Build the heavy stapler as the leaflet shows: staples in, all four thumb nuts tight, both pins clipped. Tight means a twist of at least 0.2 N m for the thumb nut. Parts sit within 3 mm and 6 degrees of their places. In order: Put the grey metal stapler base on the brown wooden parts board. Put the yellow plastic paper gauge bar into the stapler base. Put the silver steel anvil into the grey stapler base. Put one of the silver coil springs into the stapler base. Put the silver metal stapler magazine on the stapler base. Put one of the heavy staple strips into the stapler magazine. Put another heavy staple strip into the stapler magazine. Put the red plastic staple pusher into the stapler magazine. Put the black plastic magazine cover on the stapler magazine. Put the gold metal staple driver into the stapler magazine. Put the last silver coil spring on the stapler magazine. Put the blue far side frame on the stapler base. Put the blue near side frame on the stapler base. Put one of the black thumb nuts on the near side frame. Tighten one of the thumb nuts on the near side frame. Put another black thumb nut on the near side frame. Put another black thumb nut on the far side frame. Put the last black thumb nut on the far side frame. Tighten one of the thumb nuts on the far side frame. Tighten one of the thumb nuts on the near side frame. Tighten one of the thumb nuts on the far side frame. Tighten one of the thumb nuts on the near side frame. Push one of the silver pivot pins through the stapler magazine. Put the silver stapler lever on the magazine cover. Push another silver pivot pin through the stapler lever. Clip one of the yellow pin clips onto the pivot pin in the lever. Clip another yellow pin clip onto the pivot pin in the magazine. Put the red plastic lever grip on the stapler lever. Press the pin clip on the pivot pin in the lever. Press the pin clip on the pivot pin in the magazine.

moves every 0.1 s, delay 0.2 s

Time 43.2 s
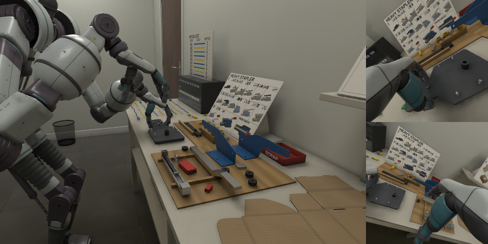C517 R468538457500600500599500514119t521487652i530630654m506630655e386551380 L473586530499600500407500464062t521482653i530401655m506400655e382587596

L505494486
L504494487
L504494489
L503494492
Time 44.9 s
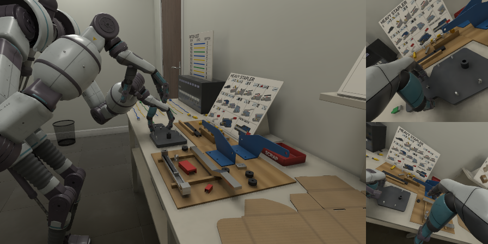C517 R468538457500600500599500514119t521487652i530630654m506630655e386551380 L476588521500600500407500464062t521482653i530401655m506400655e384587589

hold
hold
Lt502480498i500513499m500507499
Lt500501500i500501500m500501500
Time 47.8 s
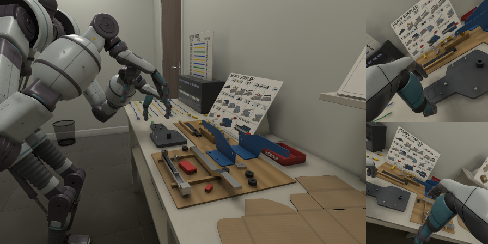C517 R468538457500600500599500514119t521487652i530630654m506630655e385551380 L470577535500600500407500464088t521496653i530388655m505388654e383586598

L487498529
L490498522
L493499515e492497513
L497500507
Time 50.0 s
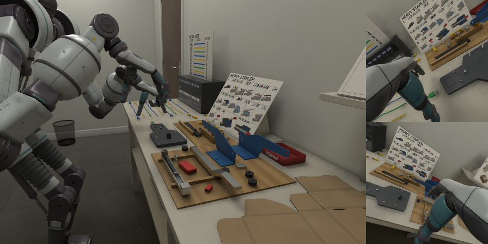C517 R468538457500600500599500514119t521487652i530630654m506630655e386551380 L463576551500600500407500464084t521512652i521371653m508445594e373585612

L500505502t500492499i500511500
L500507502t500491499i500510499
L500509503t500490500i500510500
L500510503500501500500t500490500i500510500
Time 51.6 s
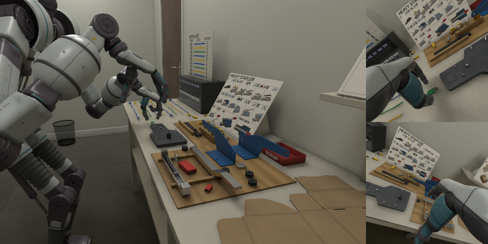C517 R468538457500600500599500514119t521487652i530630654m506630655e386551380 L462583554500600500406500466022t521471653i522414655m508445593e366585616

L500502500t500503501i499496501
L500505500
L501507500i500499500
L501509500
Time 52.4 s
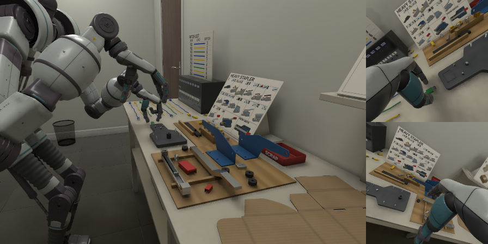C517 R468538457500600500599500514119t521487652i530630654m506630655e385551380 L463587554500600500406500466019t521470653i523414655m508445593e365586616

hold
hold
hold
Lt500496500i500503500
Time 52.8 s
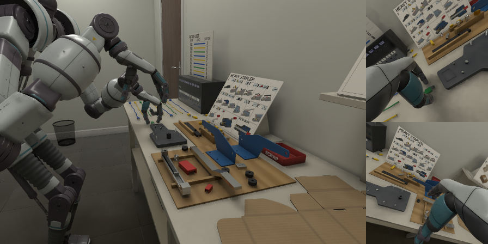C517 R468538457500600500599500514119t521487652i530630654m506630655e385551380 L463589554500600500406500466019t521470653i523414655m508445593e364585617

Lt500494500i500505500
hold
Lt500495500i500505500
Lt500496500i501505500
Lt500496500i501505500
Lt500496500i501505500
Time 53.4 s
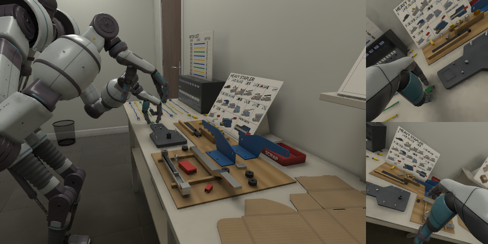C517 R468538457500600500599500514119t521487652i530630654m506630655e385551380 L463589554500600500406500466011t521464653i523419655m508445593e364585617

Lt500496500i500505500
Lt500495500i500505500
Lt500495500i501505500
Lt500498499i500502499
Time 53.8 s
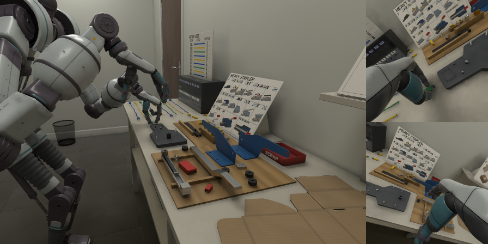C517 R468538457500600500599500514119t521487652i530630654m506630655e385551380 L463589554500600500406500466003t522459653i524425655m508445593e364585617

Lt500494498i501506498m500500498
Lt501490496i502510496m500501496
Lt501488496i502511496
Li502512497m500500496
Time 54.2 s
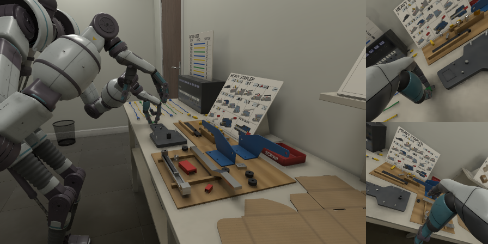C517 R468538457500600500599500514119t521487652i530630654m506630655e385551380 L463589554500600500406500466001t521458653i524427655m508445593e364585617

Li501511497m500500496
Lt502489497m500500496
Lm500500496
hold
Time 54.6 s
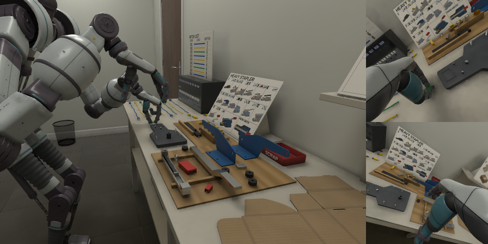C517 R468538457500600500599500514119t521487652i530630654m506630655e385551380 L463589554500600500406500466000t521457653i524428655m508446588e364585617

Lm500500496
hold
L500499499m500500496
L500497499
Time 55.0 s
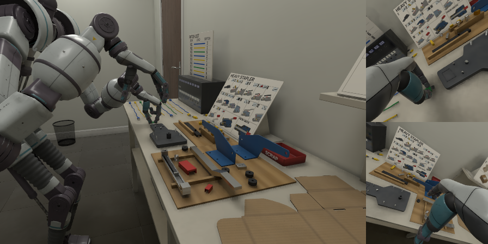C517 R468538457500600500599500514119t521487652i530630654m506630655e385551380 L463589554500600500406500466000t521457653i524428655m508446584e364585617

L499495499
L499495500t503488497m500498498
L500497500
hold
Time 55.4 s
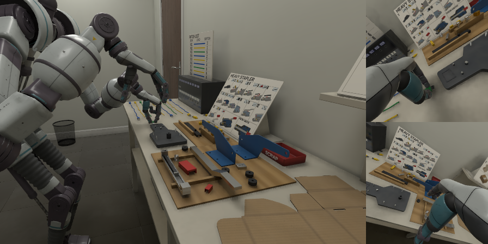C517 R468538457500600500599500514119t521487652i530630654m506630655e385551380 L463588554500600500406500466000t521457653i524428655m509446580e364585617

hold
hold
L499499504
L498499510
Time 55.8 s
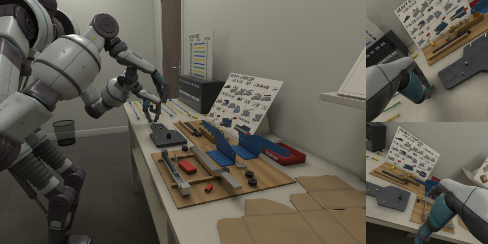C517 R468538457500600500599500514119t521487652i530630654m506630655e385551380 L463587554500600500406500466000t521457653i524428655m509444578e365585616

L496500520
L495501528
L494500534e481491529
L494499535500501500500
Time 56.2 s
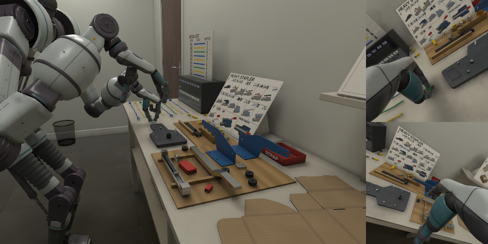C517 R468538457500600500599500514119t521487652i530630654m506630655e385551380 L462587559500600500406500466000t521457653i524428655m509444578e363585619

L493499536500501500500
L493499535
L493500532
L494503527e482488523
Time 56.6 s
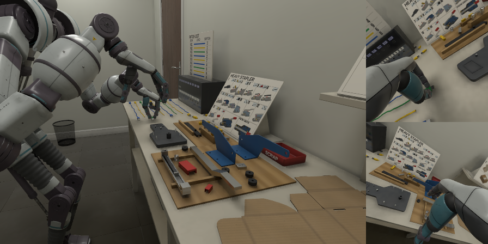C517 R468538457500600500599500514119t521487652i530630654m506630655e385551380 L459586573500600500406500467000t521457653i524428655m509444578e355581631

L496505516
L499505506
L500504500
L501503499
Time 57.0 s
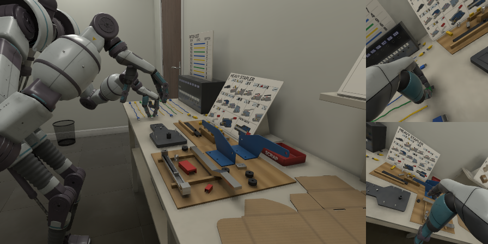C517 R468538457500600500599500514119t521487652i530630654m506630655e385551380 L457588583500600500406500467000t521457653i524428655m509444578e348576640

L500502500500501500500
L500501500
hold
hold
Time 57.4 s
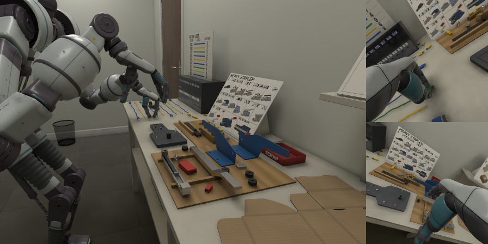C517 R468538457500600500599500514119t521487652i530630654m506630655e385551380 L458589582500600500405500467000t521457653i524428655m509444578e347576640

hold
Lt502494498i501505498
Lt501500500i500501500
Lt500501500i500499500
hold
Lt500501500i500499500
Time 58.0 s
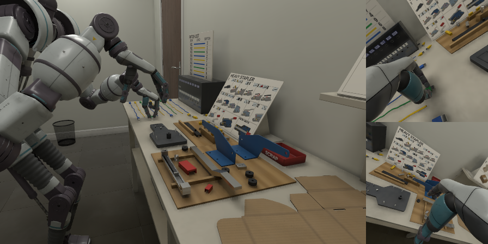C517 R468538457500600500599500514119t521487652i530630654m506630655e385551380 L458589582500600500405500468001t521457653i524428655m509444578e347576640

Lt500501500
Lt500505500i499495500m500500501
Lt500509500i498490499m500500502
Lt500511500i498488499m500501505
Lt500507500i499492500m500502510
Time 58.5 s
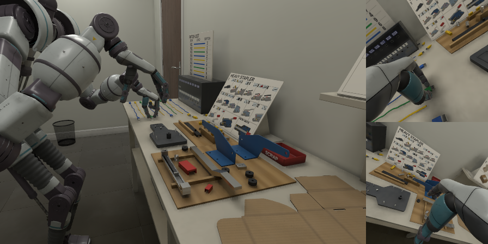C517 R468538457500600500599500514119t521487652i530630654m506630655e385551380 L458589582500600500405500468007t521461653i524424655m509444579e347576640

Lm500501506
Lm500502506
Lm500501504
Lm500501504
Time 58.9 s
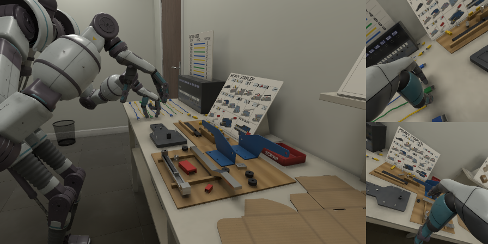C517 R468538457500600500599500514119t521487652i530630654m506630655e385551380 L458589582500600500405500467019t521469653i522414655m509446587e347576640

Lm500500503
Lm500499502
Lm500499502
hold
Ri499500500m500492500
Ri496500500m500468494
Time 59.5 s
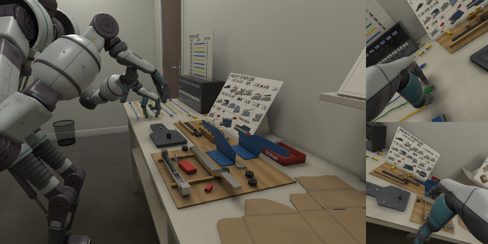C517 R468538457500600500599500514119t521487652i530630654m506630655e385551380 L458589582500600500405500468019t521470653i522414655m509446592e347576640

Ri493500499m501438471
Ri493500499m502435445
hold
Rm502485471
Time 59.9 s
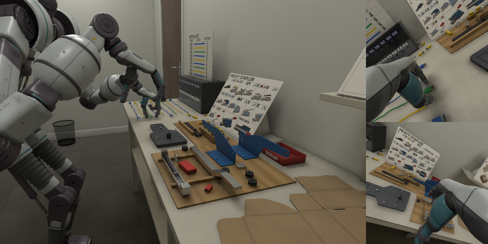C517 R468538457500600500599500514098t521486652i525629653m506582639e385551380 L458589582500600500405500468019t521470653i522414655m509446593e347576640

Rm501497491
Rm501499493
hold
Rm500500496
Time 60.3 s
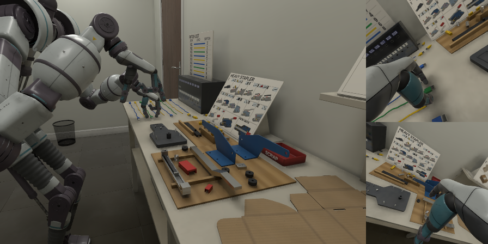C517 R468538457500600500599500514085t521486652i522629653m508554598e385551380 L458589582500600500405500467019t521470653i522414655m509446593e347576640

hold
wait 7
R506502498t500501500i499492502e500489491 L501493499t500501500i500499500
R513504495t500505501i500488502e500480484 L503485499t500504500i499496500
R525506490t500508501i500486501 L509474497t500508500i499493500
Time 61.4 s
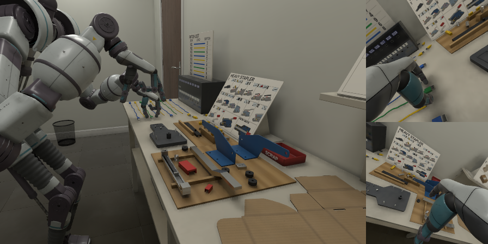C517 R468538457500600500599500514085t521486652i522629653m509554593e385551380 L458589582500600500405500467019t521470653i522414655m509446593e347576640

R534509487t500510501i500488500 L515468494t500510500i499490500
R542511485t500510501i500490500 L527473488t500512500i499489500
R544511484t500511500i500490499 L538485484t501512500i500489500
R546511483t500511500i500489494 L544494480500501500500i500492500
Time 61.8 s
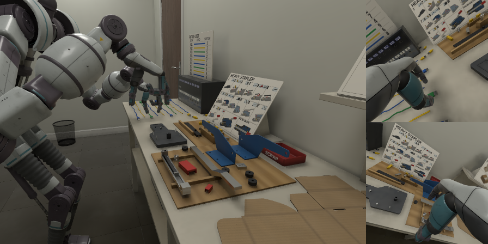C517 R477541454500600500599500514070t522494653i522614654m509554593e387545376 L461580581500600500405500467029t521476653i522407655m509446593e355576638

R546511482t500511500i501489488 L545496480
R545510482t500509498i503490484 L545496479500501500500t500502500e543496479
R543509482t501510492i503491487 L545497479500501500500
R544510482t502511485i502497492 L545497480500502499500
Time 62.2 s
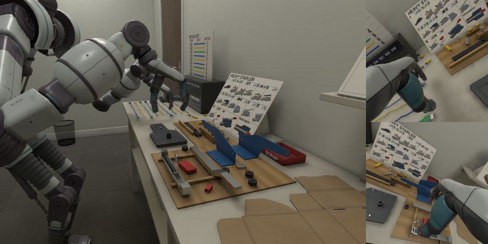C517 R495545447499600500599501514049t522507653i522599649m509554593e393545378 L477575574500600500405500468046t522488653i521396655m509446593e374577629

R544511482500499499500t502510482i500497497 L544498481
R545510483t501509487i500498499 L544497480
R545509484t500504493 L544497479499501499500
R544510484t500503498 L545498479e535489479
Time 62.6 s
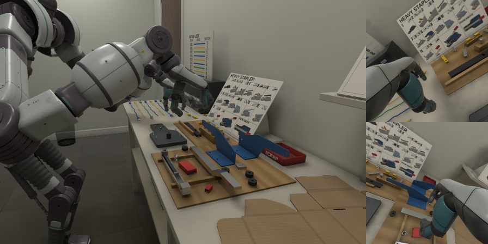C517 R513549439499600500599501515031t524521640i525592635m509554593e400544381 L495574565499600500405499470047t521489653i521396655m509446593e390575619

R544511484 L546499479500501499500
R544514483t500498502i500498500 L545501480
R543516484t501503499i501495499m500500497 L543502481500501498500
R533520489t500501500i500500501m499500500 L534508485
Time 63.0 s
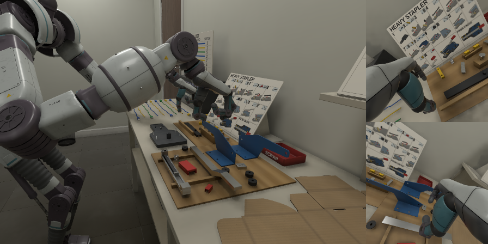C517 R531553433498600500599501515025t524526633i525589635m509554593e410544386 L513573556499600500404499471047t521489653i521396655m509446593e405570610

R522524496i500502500m500500501 L524512490e513490498
R515526500 L517515495e510488509
R512527502 L514514497499500499500
R511529501 L511513498
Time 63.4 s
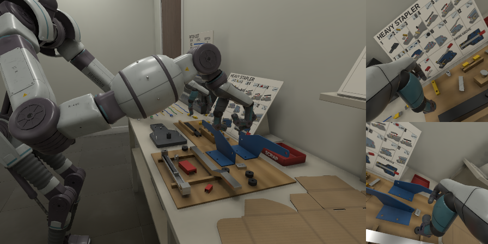C517 R545561428498600500599501515023t524527633i525588635m508554592e417544392 L527576549499600501404499472047t521489653i521396655m509446593e415565603

R510530501 L507509497
R510528501 L504504500
R510524503
R508518504 L500500501
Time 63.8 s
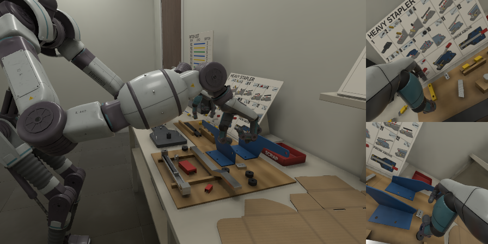C517 R549573428499600500599501515024t524527634i525589635m509554593e418547396 L532580548499600500404499472047t521489653i521396655m509446593e417563603

R505511503
hold
R500502500
hold
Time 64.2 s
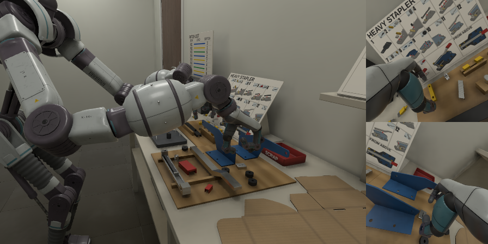C517 R553580429499600500599501515024t524527634i525589635m509554593e419549399 L533580548500600500404500472047t521489653i521396655m509446593e417563603

hold
hold
Rt500500501i499501503
Rt501494510i498509512
Rt501479518i497524518
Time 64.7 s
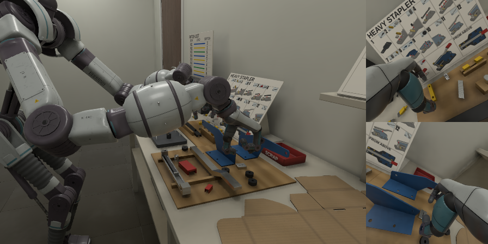C517 R553581429500600500599500515024t524527634i525589635m509554593e419550399 L533580548500600500404500472047t521489653i521396655m509446593e417563603

Rt501468518i498532515
Rt497466509i499526507
hold
Rt497490498i500506498
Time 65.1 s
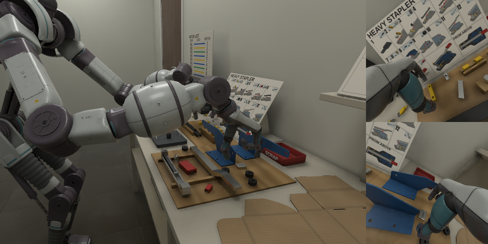C517 R553581429500600500599500515064t525502653i522619654m509554593e419550399 L532580548500600500404500472047t521489653i521396655m509446593e417563603

hold
hold
hold
hold
hold
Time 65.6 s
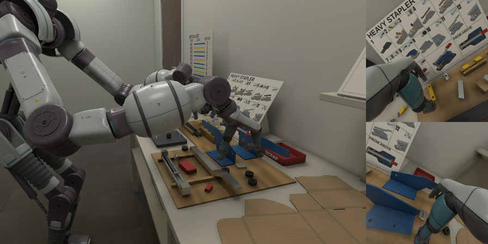C517 R553581429500600500599500515082t522486652i522624654m509554593e419550399 L532580548500600500404500472047t521489653i521396655m509446593e417563603

Rt500508501i500497500
Rt500511501i500494500 L500501500
Rt500513501i500492500
Rt500512501i500493499
Rt499511500i499492499
Rt499512500i499491500
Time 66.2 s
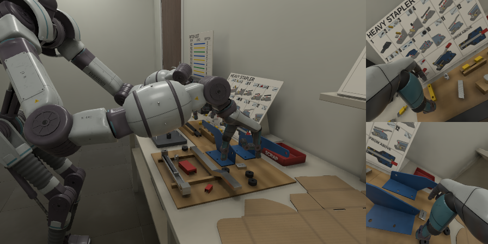C517 R553581429500600500599500515066t522499653i522616655m509554593e419550399 L532581548500600500404500472047t521489653i521396655m509446593e417563603

Rt500511500i500490500
Rt500511500i500489500
Rt500510500i500490500
Rt500509500i500490500
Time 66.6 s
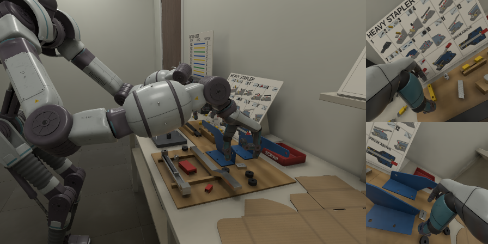C517 R553581429500600500599500515047t521512653i521604655m509554593e419550399 L532581548500600500404500472047t521489653i521396655m509446593e417563603

Rt500508500i500495500
Rt500502500i501494500
Rt500502500
Rm500500499
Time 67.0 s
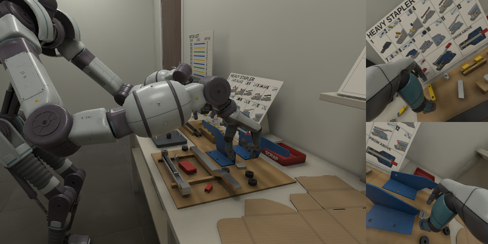C517 R553581429500600500599500515031t521523653i521594655m509554593e419550399 L532581548500600500404500472047t521489653i521396655m509446593e417563603

Rt501508499i501491499m500500497
Rt500501500i500499500m500500499
R500501500t500501500m500500501
Ri499504500
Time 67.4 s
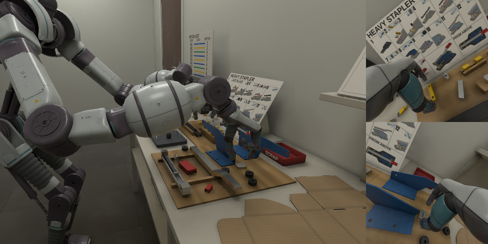C517 R553581429500600500599500515024t522526653i523588655m509554591e419550399 L532581548500600500404500472047t521489653i521396655m509446593e417563603

R500502500 L500501500
R500502500 L500502500
R499503499 L499503500
R499503499 L499503500
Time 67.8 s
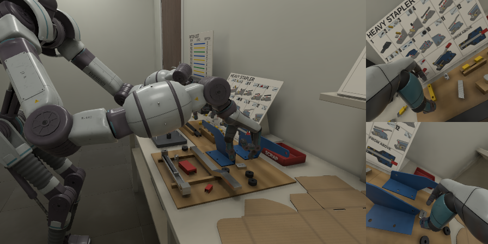C517 R553581429500600500599500515026t521526653i522590655m509554593e419550399 L533581548500600500404500472047t521489653i521396655m509446593e417563603

R499502498 L500503500
R500502499 L500503500
R500502499500499500500
R500502500 L500502500
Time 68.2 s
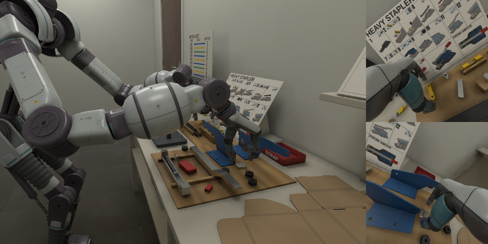C517 R552582429500600500599500515026t521526653i522591655m509554593e418550399 L532582548500600500404500472047t521489653i521396655m509446593e416564603

L501501500
hold
L500501500
hold
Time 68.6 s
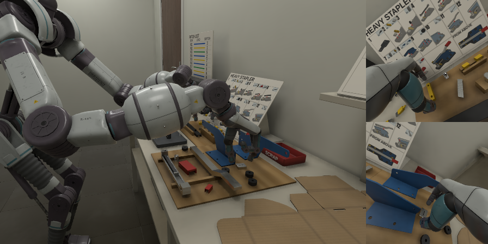C517 R552583428500600500599500516026t521526653i522591655m509554593e418550399 L532583548500600500404500472047t521489653i521396655m509446593e416564603

hold
R499500500
hold
hold
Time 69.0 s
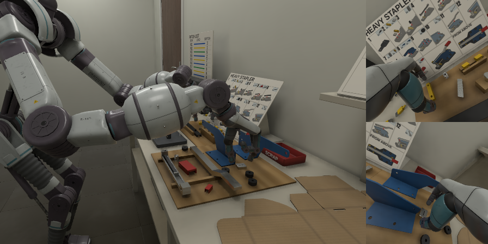C517 R552583428500600500599500516026t521526653i522591655m509554593e418550399 L532583548500600500404500472047t521489653i521396655m509446593e416564603

R501501499 L500501500
R501503499 L500502500
R500506500 L500505500
R499508500 L500507500
R500509500 L500509500
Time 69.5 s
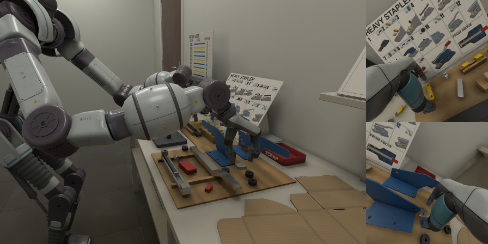C517 R552583428500600500599500516026t521526653i522591655m509554593e418550399 L532583548500600500404500472047t521489653i521396655m509446593e416564603

R500509500 L500509500
R500508500 L500507500
R500505500 L500504500
R501502500 L500502500
